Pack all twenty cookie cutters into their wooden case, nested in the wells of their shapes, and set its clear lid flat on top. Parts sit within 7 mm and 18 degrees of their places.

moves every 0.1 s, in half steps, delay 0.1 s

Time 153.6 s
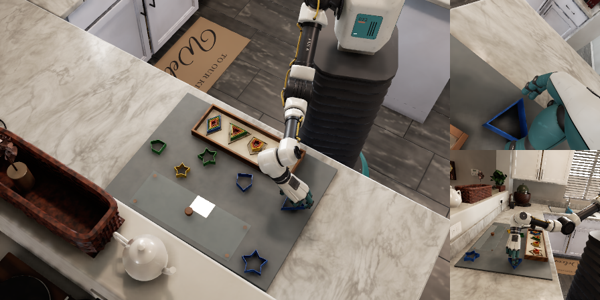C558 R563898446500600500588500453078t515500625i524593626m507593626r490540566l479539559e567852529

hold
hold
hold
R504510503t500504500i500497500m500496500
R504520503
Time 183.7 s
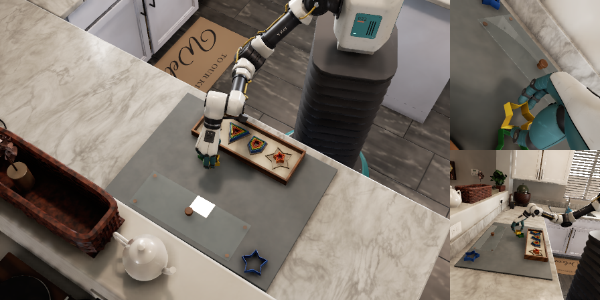C558 R493891484499600500479500402036t515521624i524572625m506572625r490541557l478541552e527863580

R609498514502452498500
R611498513500452498500i499494499
R611498513500452498500
R609498512500452498500
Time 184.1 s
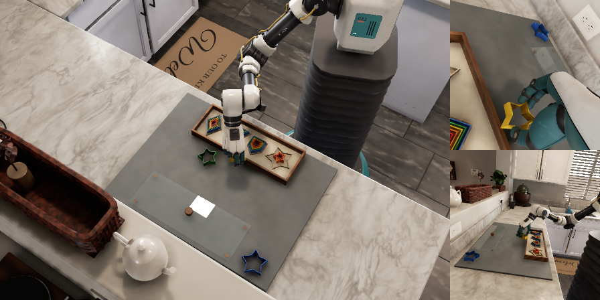C558 R516891487499600500513500401036t515521624i524572625m506572625r490543556l478542551e531867584

R611498513500452498500
R611498513500452498500
R601498511502456500500
R588500509502462500500
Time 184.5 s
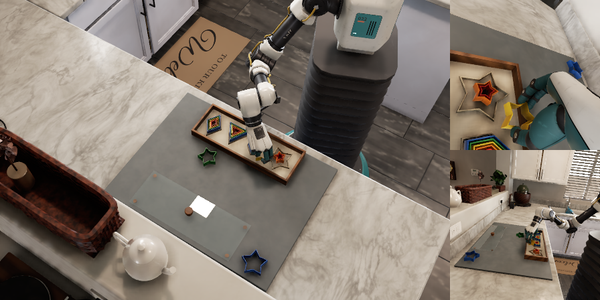C558 R535892490500600500541500409036t515521624i524572625m506572625r490543556l478542551e540873583

R564506508500474498500
R542510506500482498500
R522506503
hold
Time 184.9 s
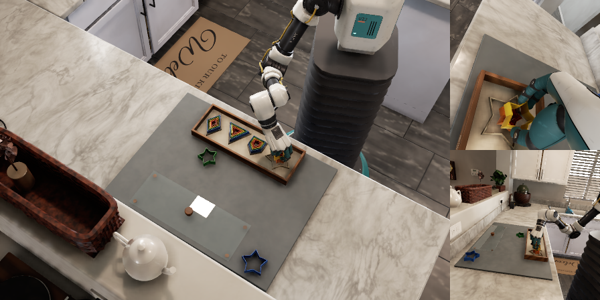C558 R551893492500600500562500421036t515521624i524572625m506572625r490543556l478542551e550878579

hold
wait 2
R502498498
hold
hold
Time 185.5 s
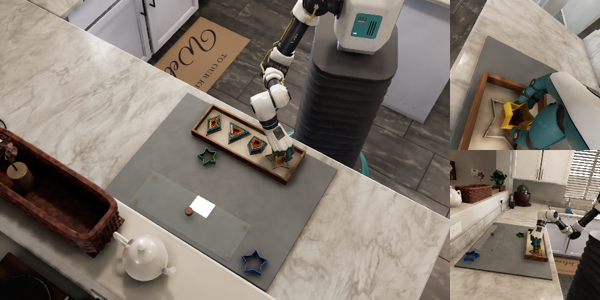C558 R553893492500600500564500423036t515521624i524572625m506572625r490543556l478542551e551878578

R502498500
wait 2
R502502500498502502500
R502504498498504502500
R504506499
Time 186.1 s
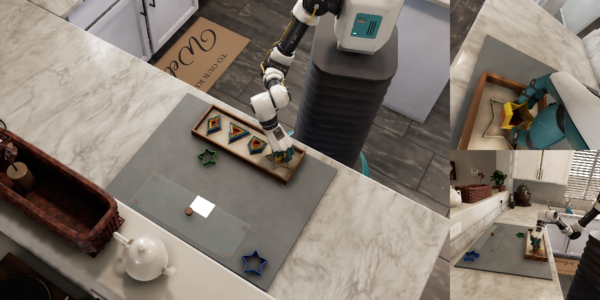C558 R552894491500600500563500422036t515521624i524572625m506572625r490543556l478542551e551879578

R504508501
R502512500500498500500
R502516500t502510498i498495499m500496499
R502520500500498500500
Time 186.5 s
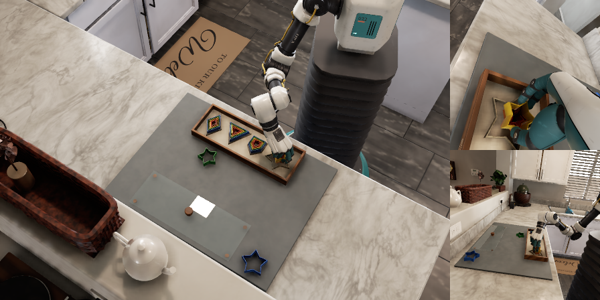C558 R553897491500600499563500422036t515521624i524572625m506572625r490543556l478542551e553879579

R502520500
R502512500
hold
hold
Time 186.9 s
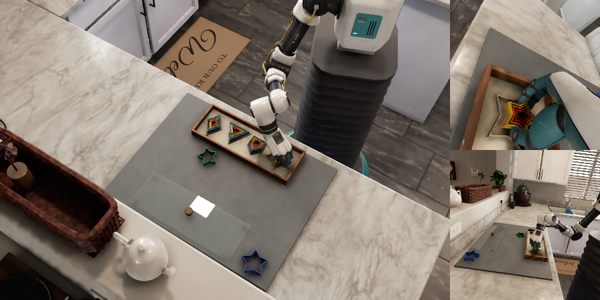C558 R553900491500600499563500422036t516521624i524573625m506572625r490543556l478542551e554880580

Rt500508499i499495499
R502496500t500503500i500498500m500499500
Rt500499500i500501500m500501500
R502496500t500497500i500503500m500503500
R502496500t500495500i500505500m500505500
R502492500t500486500i499515500m500515500r500500503l501498502
R502476500t499487500i500512500r500499504l501498503
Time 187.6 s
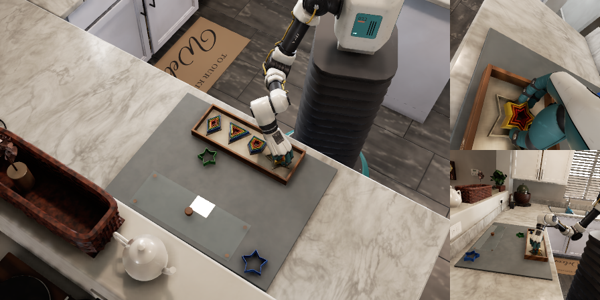C558 R553900491500600499563500422042t516518624i524576625m506575625r490543556l478542551e554880580

R500460500t499492500i500508500m500508500r500498507l501498506
R490460500500498500500i500501500r500499504l500499505
R476472500502498500500r500501504
R453484501502496500500r500500502l500500502
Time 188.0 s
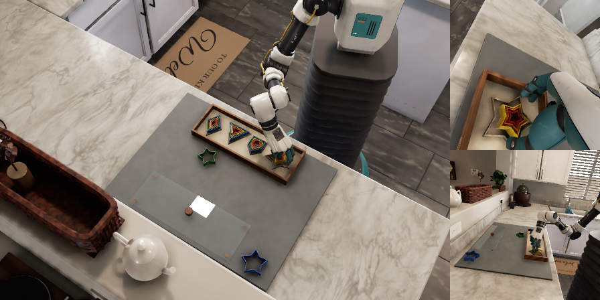C558 R552894491500600499564500423066t515507624i524587625m506587625r490541562l479539557e550878579

R433494504r500500502
R412496505500496500500l501500502
R402496503500494500500r500499501
R398496503500494500500r500499501
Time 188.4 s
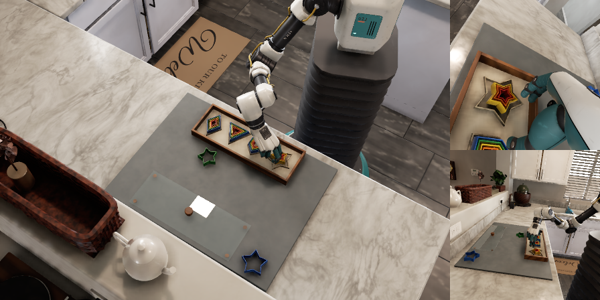C558 R538893492499600500566501424065t515507624i524587625m506587625r490541565l479539559e536870581

R400498503500494500500
R400496505498494500500
R400496505498494500500
R396496505500494502500
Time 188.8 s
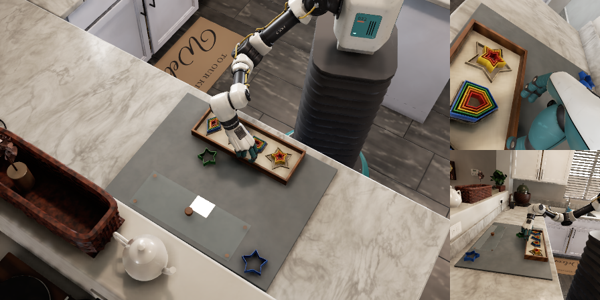C558 R517893492500600500569500428065t515507624i524587625m506587625r490540566l479539560e523860581

R400496505500494502500
R408498504500494500500
R420504504
R445518504500496502500
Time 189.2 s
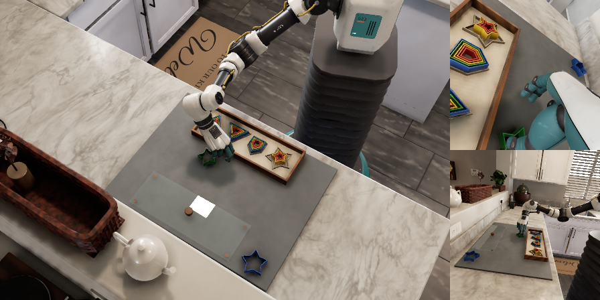C558 R495893493500600500572500431065t515507624i524587625m506587625r490540566l479539560e519852574

R467530503
R486522502
hold
R502496502
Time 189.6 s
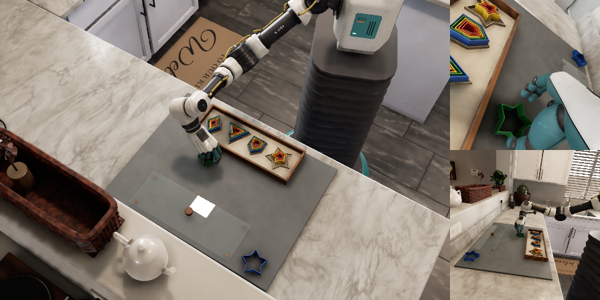C558 R486898493500600500573500432065t515507624i524587625m506587625r490540566l479539560e520849566

hold
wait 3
R504494503
hold
hold
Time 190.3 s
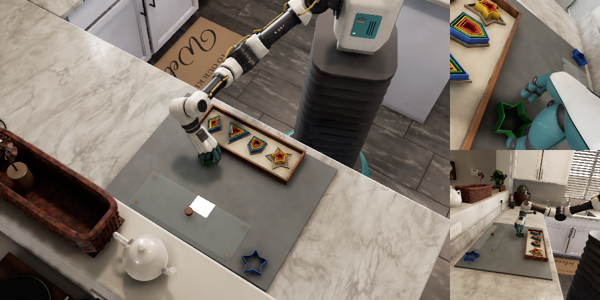C558 R486898493500600500573500432065t515507624i524587625m506587625r490540566l479539560e520849566

R504496503
hold
R504496503
R504502503t500502500i500499500m501499500
R504516503t500507500i500497500m500497500r500500499l500500498
R504522503t500502500i500499500m500499500r500500501l500500499
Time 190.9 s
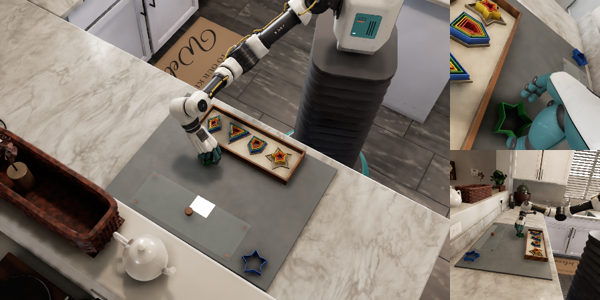C558 R486899494500600500573500432064t515508624i524586625m506587625r490540566l479539560e520849567

R504514501t500506500i500497500m500497500r500500499
R504504501t500501500i500499500m500499500r500500501l500500501
Rt500506500i500497500m500497500r500500499l500500499
Rt500498500i500499500m500499500r500500501l500500501
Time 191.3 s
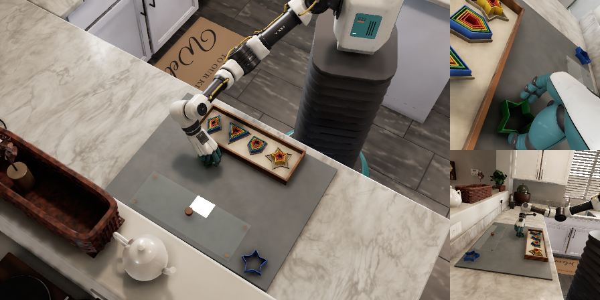C558 R486902493500600500573500432056t515513624i524584625m506584625r490540566l479539559e521850566

hold
hold
R504498503t500504500i500495500m500495500
hold
Ri500495500m500495500
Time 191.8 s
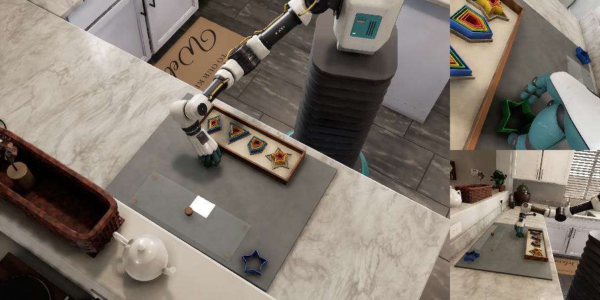C558 R486902493500600500573500432056t515512624i524582625m506582626r490540566l478539560e521850566

Ri500499500m500499500r500500499l501500499
R502494502t500507499i500498500m500498499r500500497l501500498
R502490502t501512499i499496500m500496499l501500497
R504470503r500500497
R506450503t501511499i499493499m500493499r500500497l501500497
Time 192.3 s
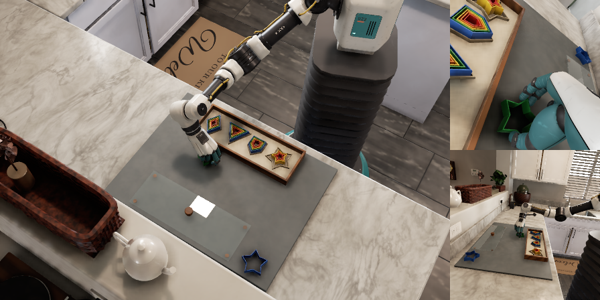C558 R486902494500600500573500432049t515516624i524579626m506579625r490540564l479539558e521850566

R516444502i499492499r500500497
R530452501500502500500r500500497l501500498
R553470500502504500500t500510499i499494499r500500497l500500498
R573486499500504498500t500509499i499495499m501496499l500500498
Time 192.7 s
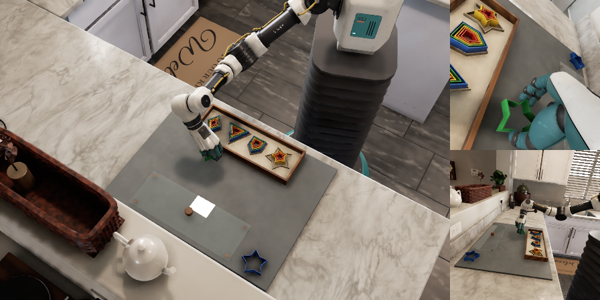C558 R489893493499600500573500432047t516516625i524578626m505578625r490540561l479539555e519849570

R591496500500506498500t499507499i499496499r500501497l500501498
R601498499500506500500i499497500m501497499
R607498498500508500500t500506499r500502499
R610496496500508498500t500508499i499496500l500501500
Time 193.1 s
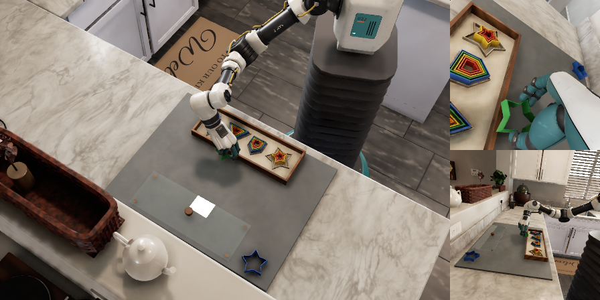C558 R506892493499600500570501429048t515515625i524578625m506578625r490540558l479540553e520855579

R608496496500506498500t501509499m501495499
R608498496500506500500t501510499i499495499r499501499l500501499
R606498498500506500500l500501499
R604498495498506498500
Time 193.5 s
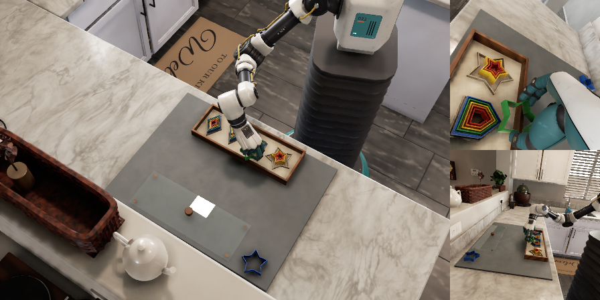C558 R528892492499600501566501425048t515516624i524578625m506578625r490542557l479541552e528864583

R594498496500506498500r500501499
R583500496500506500500
R563504499
R542510500500502500500
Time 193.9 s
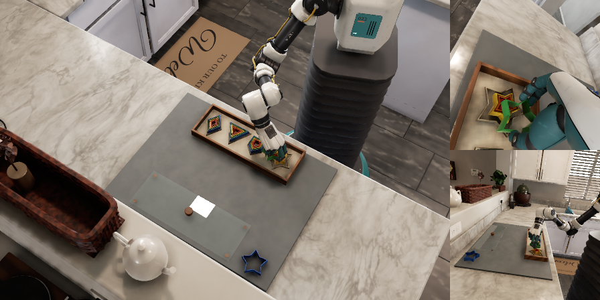C558 R547892492500600500563500422048t515516624i524578625m506578625r490543556l478542551e544875580

R520506499
hold
R502498500
hold
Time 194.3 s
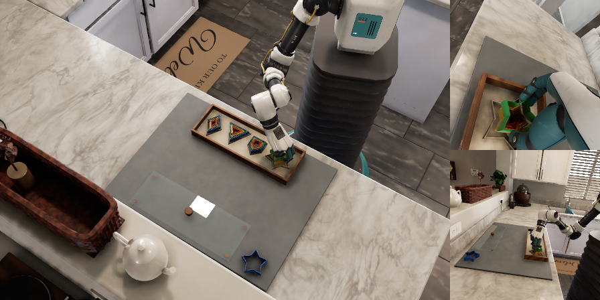C558 R553893492500600500562500421048t515516624i524578625m506578625r490543556l478542551e551879579

hold
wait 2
R502496498
hold
hold
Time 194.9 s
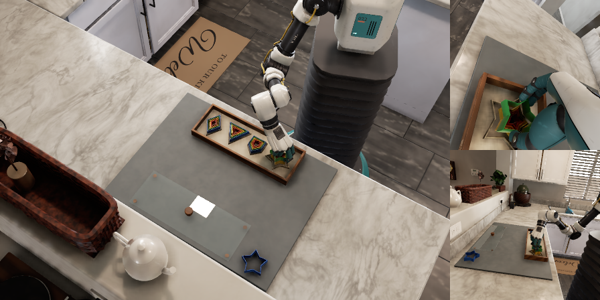C558 R553893492500600500562500422048t515516624i524578625m506578625r490543556l478542551e552879578

R502498500
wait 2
R504506501500502502500
R504514499
R504520499500500502500
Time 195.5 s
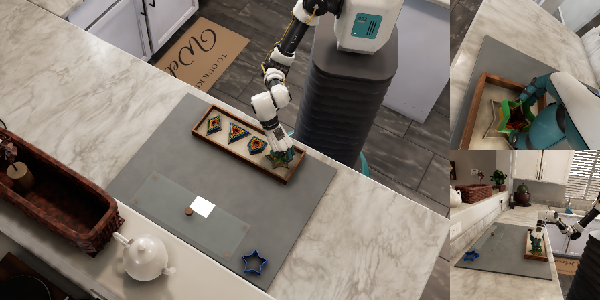C558 R553895491500600500561500421048t515516624i524578625m506578625r490543556l478542551e552879578

R502520498500496502500
R502520500
R502518500t502509499l500500499
R502512500
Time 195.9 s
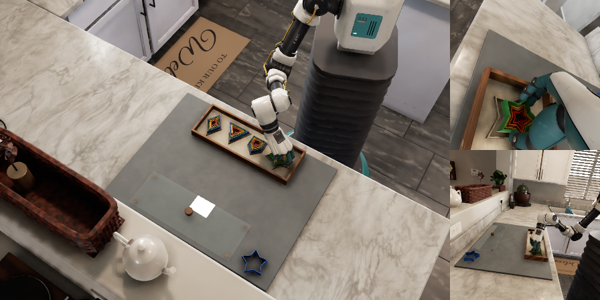C558 R553899491499600500563501422048t515516624i524578625m506578625r490543556l478542551e554880579

hold
hold
R502496500t500508499i499496500m500497500
Rt500503500i500499500m500499500
Rt500499500i500501500m500501500
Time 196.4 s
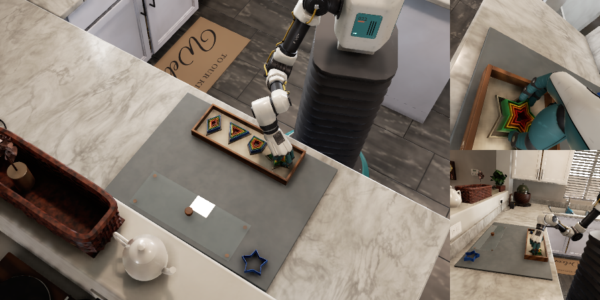C558 R553900491499600500563501422048t516515624i524578625m506578625r490543556l478542551e555880579

Rt500496500i500503500m500503500
R502496500t500495500i500505500m500505500
R502492500t500487500i499513500m500513500r500498503l501498502
R504476501t499490500i499510500m500511500r500497504l501498505
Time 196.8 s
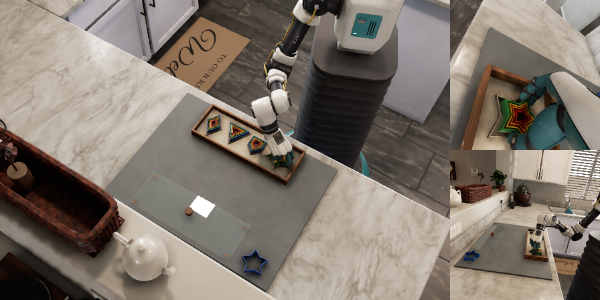C558 R553900491499600500563501422053t516513625i524581625m506580625r490543556l478542551e555880579

R504458501i499506500m500506500r500498506l500499504
R502450500t499499500l500501504
R500454500500500498500l500499504
R502470500r500500502l501499504
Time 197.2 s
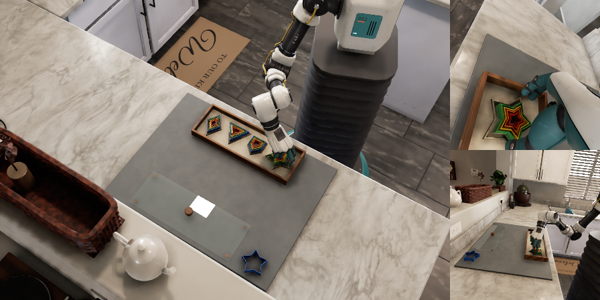C558 R553894491499600500563501422074t515503625i523591625m506591625r490540562l478540555e553879578

Rr500500502
Rr500500502
Rr500500502
Rr500500502
B501500503
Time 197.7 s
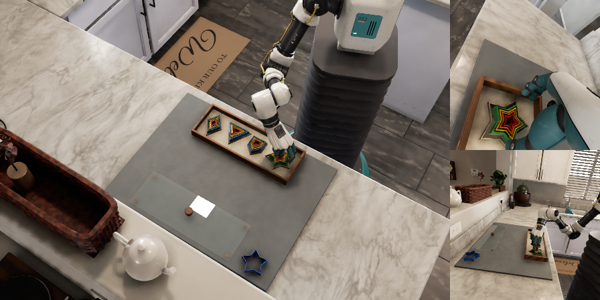C558 R553890491500600500563500422073t515503625i523591625m506591625r490540565l479539559e551878577

B504500514
B507500528
B510499542
B514499554
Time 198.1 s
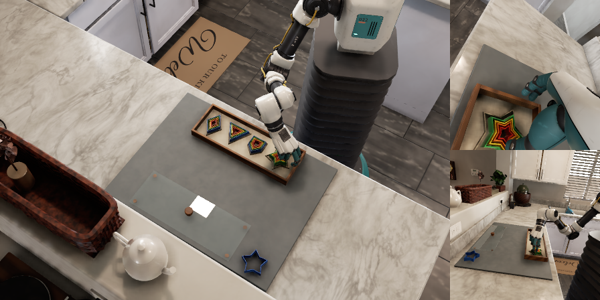C558 R558890486500600500567500426073t515503625i523591625m506591625r490540566l479539559e551878572

B516500565
B518500571
B519500576
B518500573
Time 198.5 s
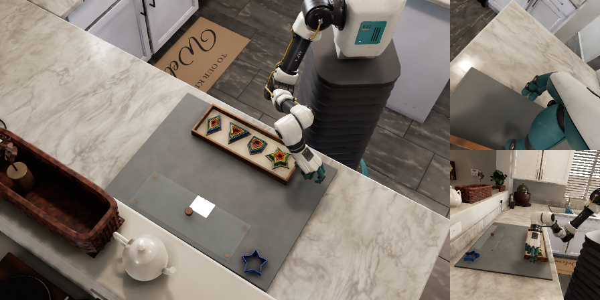C558 R575890469500600500578500438073t515503625i523591625m506591625r490540566l479539559e554878552

B517500571
B516500564
B514500555
B511500543
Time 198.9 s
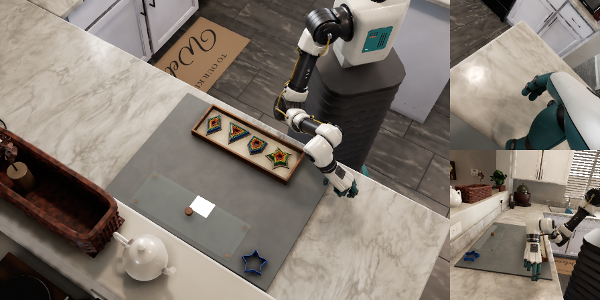C558 R602890452500600500590500457073t515503625i523591625m506591625r490540566l479539559e562878530

B507499528
B503499514
hold
hold
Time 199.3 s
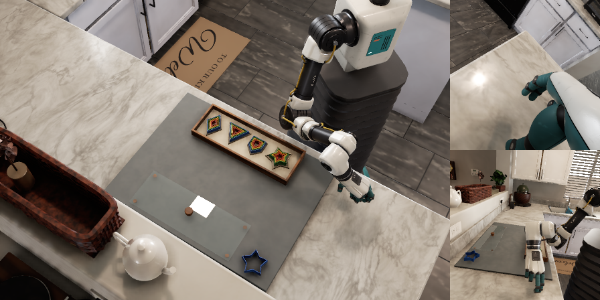C558 R612890447500600500593500464073t515503625i523591625m506591625r490540566l479539559e567878521

hold
hold
R491498493500508500500t500498500i500502500m500502500
R476498484500516500500
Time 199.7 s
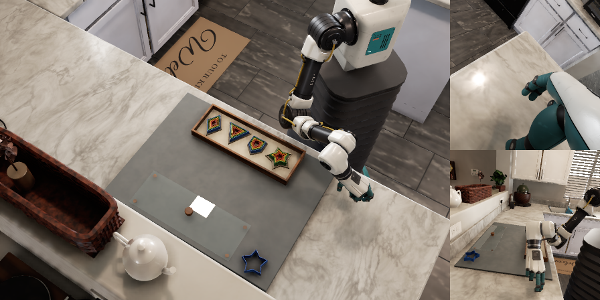C558 R611890448500600500593500464073t515503625i523591625m506591625r490540566l479539559e567878521

R456498473500528500500
R439500462500540500500
R424500452500552500500
R415500445500558500500
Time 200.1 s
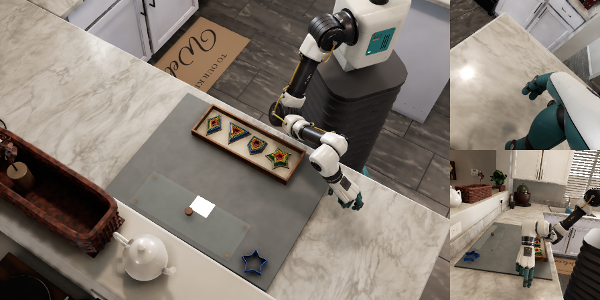C558 R601891441500600500582500443077t515501625i523593625m506593625r490540566l479539559e557875521

R412500442498560502500
R410500440498562502500
R410500440498562500500
R410500440500562500500
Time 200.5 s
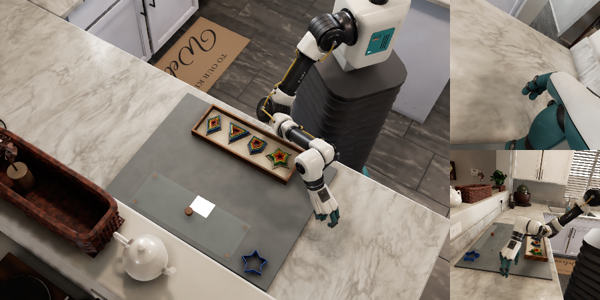C558 R584891430500600500555500417077t515501625i523593625m506593625r490540566l479539559e546869521

R410498442500562502500
R410498440498562502500
R410500442498562502500
R410502442500562502500
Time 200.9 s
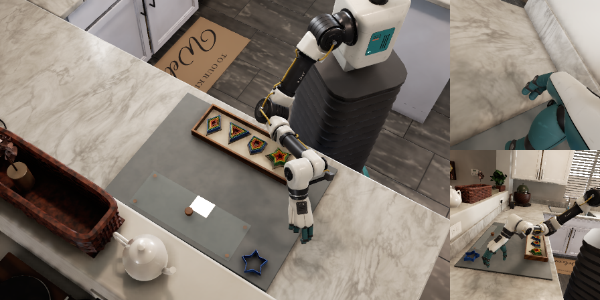C558 R563892416501600500509500400077t515501625i523593625m506593625r490540566l479539559e544866517

R410500440500562502500
R412500440500562502500
R410500440500564502500
R414498442500562502500
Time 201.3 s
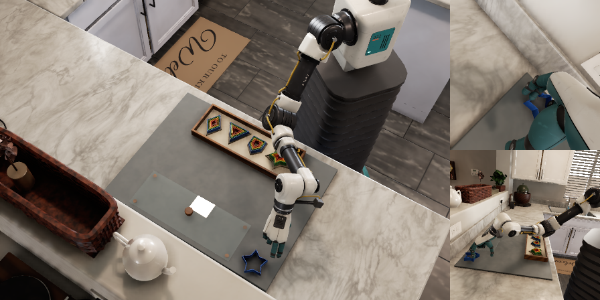C558 R546892405501600500470501405077t515501625i523593625m506593625r490540566l479539559e550863507

R423500450500554502500
R434504458499546504500
R452518469499536504500
R471528479500524502500
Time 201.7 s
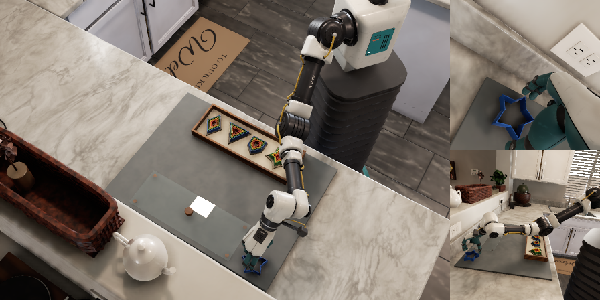C558 R527894392500600500433501426077t515501625i523593625m506593625r490540566l479539559e559853492

R487524492500512502500
hold
hold
hold
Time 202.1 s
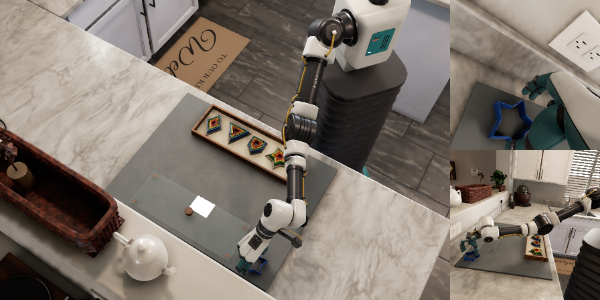C558 R524898390500600500427500431077t515501625i523593625m506593625r490540566l479539559e564848486

hold
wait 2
R503494505
hold
hold
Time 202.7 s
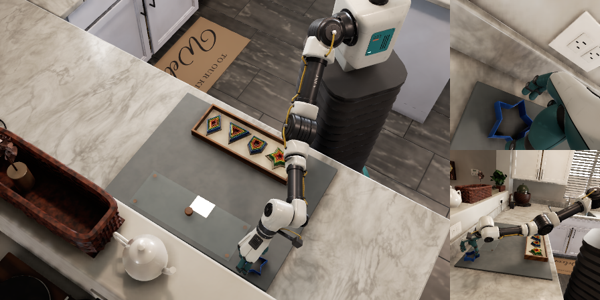C558 R524898390499600500428500431077t515501625i523593625m506593625r490540566l479539559e564848486

hold
R501508506498502500500i500499500m500499500
R501520506t500505500i500497500m500497500r500500499l500500499
R501520506t500503500i500496500m500496500r500499500l500500501
R501508504i500498500m500498500r500500499l500500501
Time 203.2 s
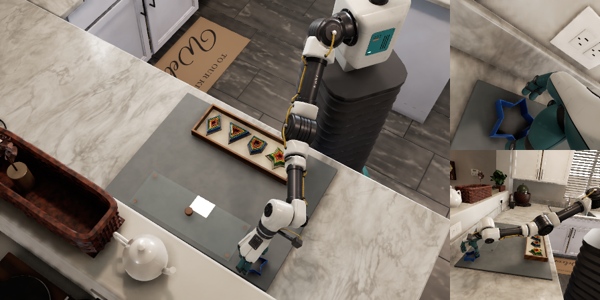C558 R524901391500600500427500432075t515502625i523592625m506592625r490540566l479539559e564849486

R501502504t500506500i500496500m500496500r500500498l500500499
Rt500501500i500499500m500499500r500501500l501500500
Rt500506500i500497500m500497500r500500499l500500499
Rt500498500i500501500m500501500r500500502l500500501
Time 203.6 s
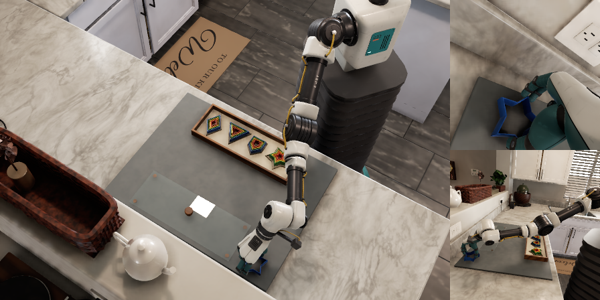C558 R524902391500600500427500432066t515507625i523588625m506588625r490540565l479539559e565848486

Rr500500501
Rt500498500i500496500m500496500
Rt500503500i500497500m500497500
R503496505t500502500i500497500m500497500
Rt500499500
